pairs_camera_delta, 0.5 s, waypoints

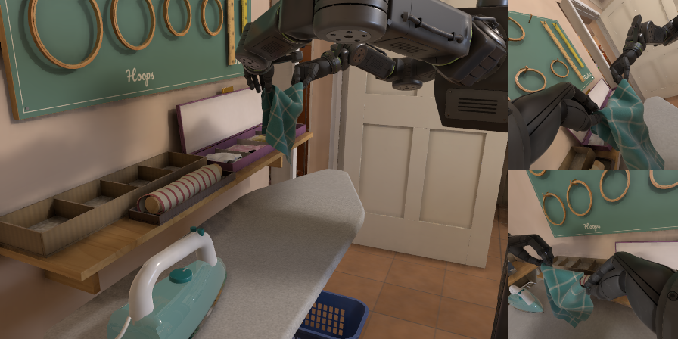R 118 -215 1149, -32 79 -52, -93 -17 32, 0, tips 10 35 105, 17 41 105, 2 39 106, -11 38 102, -23 40 92. L 32 -192 1032, 15 66 74, 11 73 -68, 0, tips 14 -37 104, 19 -47 106, 4 -44 105, -10 -39 102, -23 -40 92. Base. Camera 1366, 0 -95 -30

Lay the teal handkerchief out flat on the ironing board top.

R: position x=+1 y=-18 z=-8 rotation rx=+20.9 ry=+3.5 rz=-0.6 thumb thumb_x=+5 thumb_y=+23 thumb_z=-10 index index_x=-1 index_y=-13 index_z=-6 middle middle_x=+2 middle_y=-7 middle_z=-3 ring ring_x=+0 ring_y=+0 ring_z=+0 little little_x=+0 little_y=+0 little_z=+0 | L: position x=+2 y=+25 z=-2 rotation rx=-2.0 ry=-7.5 rz=-8.1 thumb thumb_x=+0 thumb_y=-7 thumb_z=-3 index index_x=-1 index_y=+8 index_z=-3 middle middle_x=+0 middle_y=+3 middle_z=-2 ring ring_x=+0 ring_y=+0 ring_z=+0 little little_x=+0 little_y=+0 little_z=+0 | base forward=+0 left=+0 turn_left=+0.0
